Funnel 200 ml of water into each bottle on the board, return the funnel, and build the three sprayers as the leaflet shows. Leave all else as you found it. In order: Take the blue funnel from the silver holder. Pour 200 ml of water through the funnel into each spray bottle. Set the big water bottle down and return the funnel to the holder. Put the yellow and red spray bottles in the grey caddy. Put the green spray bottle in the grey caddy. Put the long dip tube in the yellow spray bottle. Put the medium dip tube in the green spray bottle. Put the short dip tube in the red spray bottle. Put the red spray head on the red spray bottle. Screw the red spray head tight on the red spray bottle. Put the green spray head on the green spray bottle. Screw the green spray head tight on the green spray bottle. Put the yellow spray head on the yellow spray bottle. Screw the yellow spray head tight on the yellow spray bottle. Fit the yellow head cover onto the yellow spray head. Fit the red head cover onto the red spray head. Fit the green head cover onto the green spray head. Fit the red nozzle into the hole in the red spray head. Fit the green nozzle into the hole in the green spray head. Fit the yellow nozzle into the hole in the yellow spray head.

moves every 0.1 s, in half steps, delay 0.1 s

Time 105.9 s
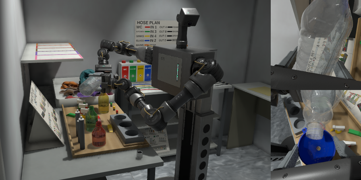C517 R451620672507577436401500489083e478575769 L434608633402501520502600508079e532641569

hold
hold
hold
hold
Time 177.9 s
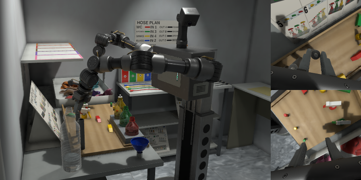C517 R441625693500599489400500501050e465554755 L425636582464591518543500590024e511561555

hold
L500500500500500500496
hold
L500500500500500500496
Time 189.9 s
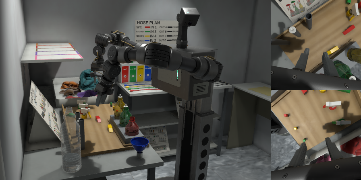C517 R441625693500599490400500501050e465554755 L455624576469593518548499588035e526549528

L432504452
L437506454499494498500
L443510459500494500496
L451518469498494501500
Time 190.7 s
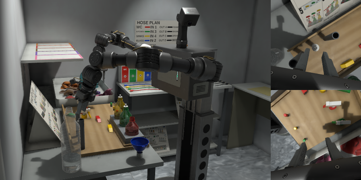C517 R441625693500599489400500501050e465554755 L435630563469594515543500590033e517556541

L492536503
L494532502500500500500
L494530502
L496522501
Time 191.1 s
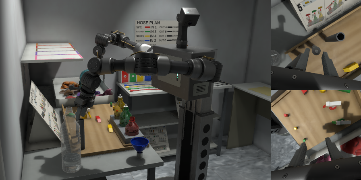C517 R441625693500599489400500501050e465554755 L433638563469594514543500590033e515561542

L496516501
L498510501
L499506503
hold
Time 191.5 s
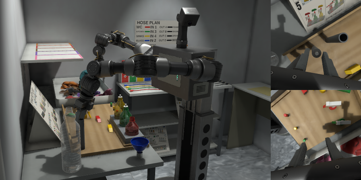C517 R441625693500599489400500501050e465554755 L432641564469594515543500590033e514564544

hold
hold
L500500500500500500496
L501498502
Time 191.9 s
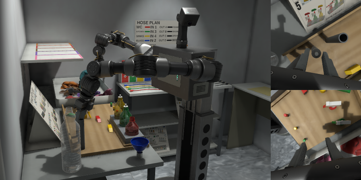C517 R441625693500599489400500501050e465554755 L432641564469594514543500590033e514564544

hold
L500498500500500500496
hold
L502500499500500500496
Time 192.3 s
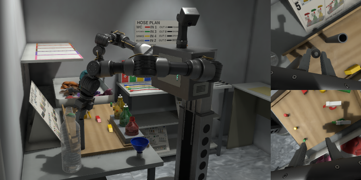C517 R441625693500599489400500501050e465554755 L432641564469594514543500590025e514564544

Le503492497
L500500500500500500496
hold
L500500500500500500496
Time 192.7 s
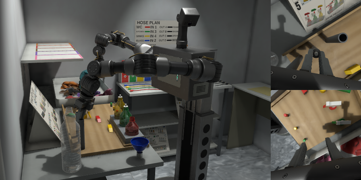C517 R441625693500599489400500501050e465554755 L432641564469594514543500590017e514563544

hold
L502500499500500500497
hold
L500500500500500500497
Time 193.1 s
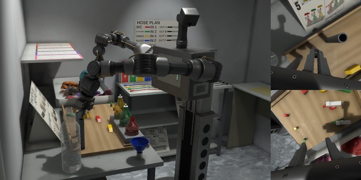C517 R441625693500599489400500501050e465554755 L432641564469594514543500590010e514563544

hold
hold
hold
hold
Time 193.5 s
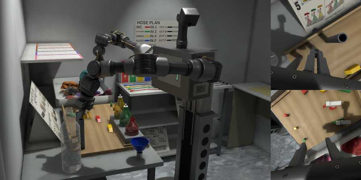C517 R441625693500599489400500501050e465554755 L432641564469594514543500590008e514563544

hold
L499496498
L501494497
L502488499
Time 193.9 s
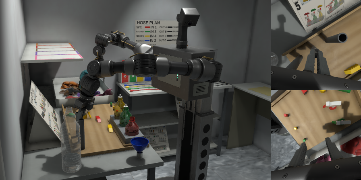C517 R441625693500599489400500501050e465554755 L432640564470594515543500590008e514563544

L500482500
L500474500
L500466500
L501458502
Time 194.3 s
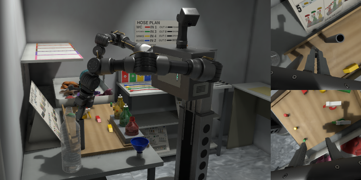C517 R441625693500599489400500501050e465554755 L432637564469594514543500590008e514561544

L501450502
L500442500
L501438497
L501432497
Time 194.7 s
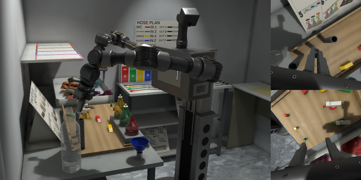C517 R441625693500599489400500501050e465554755 L432624564469594514543500590008e516553545

L504428501
L507426502
L511432502
L520444503500502500500
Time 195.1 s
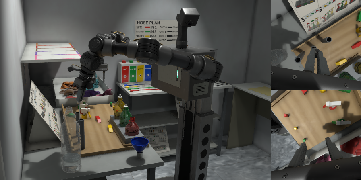C517 R441625693500599489400500501050e465554755 L433610564469594514543500590008e517545548

L531456504500504500500e525460474
L544470506500506500500e533466456
L555478506500508500500
L569488510502508499500
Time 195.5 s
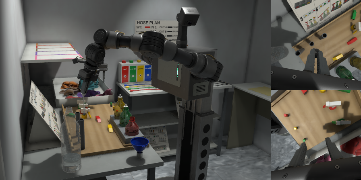C517 R441625693500599489400500501050e465553755 L440603565469594515545501589008e522539543

L576494511502510499500
L580500510500510500500
L580500510499510498500
L581500512499510498500e544492451
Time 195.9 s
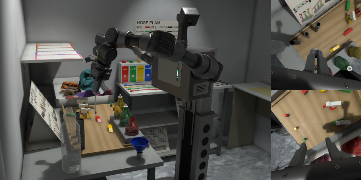C517 R441625693500599489400500501050e465554755 L455602567470594517551501586008e530537530

L583500513501510497500e545492454
L582500511502510499500
L580498510502510499500
L579498508499512498500
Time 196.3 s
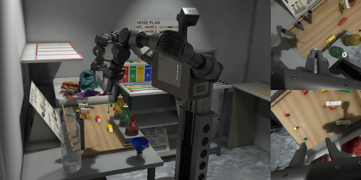C517 R441625693500599489400500501050e465554755 L472602570471594519557501582008e539536520

L579500508499512498500
L575504509501510497500
L571506509501508497500
L563508510
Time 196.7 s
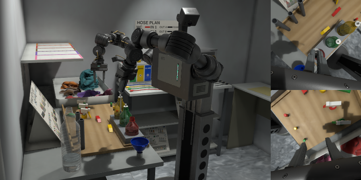C517 R441625693500599489400500501050e465554755 L489603572473594521563500578008e549536512

L552508509500504500500e524496485
L541510509
L531510510
L522510509
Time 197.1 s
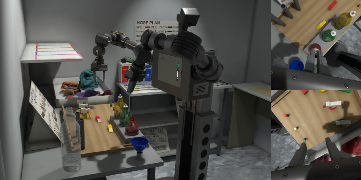C517 R441625693500599489400500501050e465554755 L498604574473594521564501577008e553536509

L515510507
L510508505
L508504504
hold
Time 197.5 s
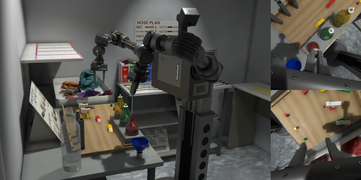C517 R441625693500599489400500501050e465554755 L500606575474594522564500577008e553537509

hold
hold
L500504500
L500508500
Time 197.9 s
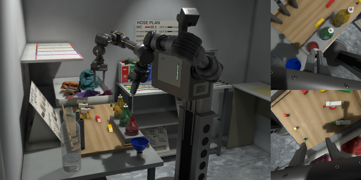C517 R441625693500599489400500501050e465554755 L500606575474594522564500577008e553537509

L500516500
L500522500501502497500
L500532500
L499542498
